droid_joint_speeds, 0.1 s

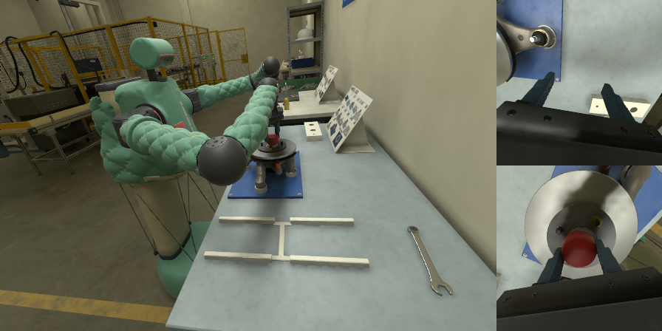R joints 89 35 -79 124 -86 99 -49, 590 -34 179, 0 -1 -100, -67 -74 1, 52. L joints 91 60 -73 130 102 -103 -112, 572 246 243, 0 0 -100, 6 100 0, 80. Torso joints 565. Base. Camera 729 -974 535, -24 86 -45, 97 21 -12

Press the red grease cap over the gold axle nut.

[0.00, 0.00, 0.00, -0.01, -0.01, 0.00, -0.01, 0.61, 0.00, 0.00, 0.00, 0.00, 0.00, 0.00, 0.00, 0.27, 0.000, 0.000, 0.000, 0.00]
